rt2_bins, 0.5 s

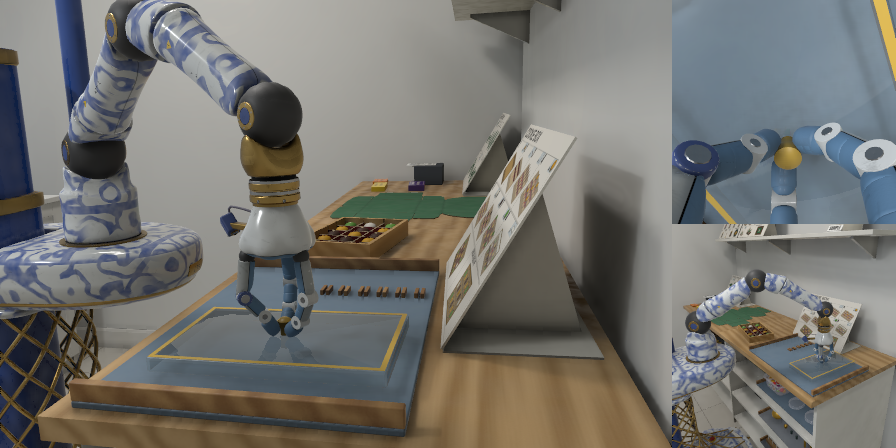R 521 -352 51, 1 0 -100, 87 50 0, 11, tips 0 -11 146, 13 8 146, -12 7 146. Base. Camera 729 -1019 307, -20 96 -19, 98 19 -4

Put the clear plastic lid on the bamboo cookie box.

0 128 145 158 128 128 129 255 128 131 126 123 126 125 132 126 125 128 128 128
